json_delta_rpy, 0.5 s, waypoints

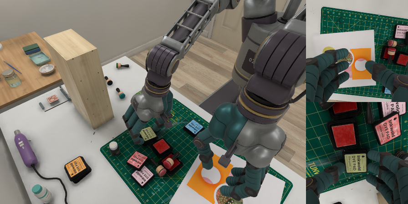R 982 -66 45, 13 -11 -98, 96 -24 16, 61, tips 0 -48 232, 37 40 234, 0 42 234, -37 38 234. L 980 261 184, 13 1 -99, 13 -99 1, 44, tips 0 38 232, 37 -35 235, 0 -35 235, -37 -35 234. Camera 1273 311 707, -46 -52 -72, -75 67 -1

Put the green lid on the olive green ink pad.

{"right": {"position": {"x": 0.1, "y": -3.8, "z": -2.3}, "rotation": {"roll": 3.1, "pitch": -0.5, "yaw": 0.0}, "grip": 0.23, "thumb": {"thumb_x": 0.0, "thumb_y": 2.0, "thumb_z": 0.0}, "index": {"index_x": 0.0, "index_y": -1.7, "index_z": -0.5}, "middle": {"middle_x": 0.0, "middle_y": -2.0, "middle_z": -0.5}, "ring": {"ring_x": 0.0, "ring_y": -0.4, "ring_z": -0.4}}, "left": {"position": {"x": -0.1, "y": 0.0, "z": 0.3}, "thumb": {"thumb_x": 0.0, "thumb_y": -0.4, "thumb_z": -0.1}, "index": {"index_x": 0.0, "index_y": 0.5, "index_z": 0.1}, "middle": {"middle_x": 0.0, "middle_y": 0.3, "middle_z": -0.1}, "ring": {"ring_x": 0.0, "ring_y": -0.1, "ring_z": 0.0}}}
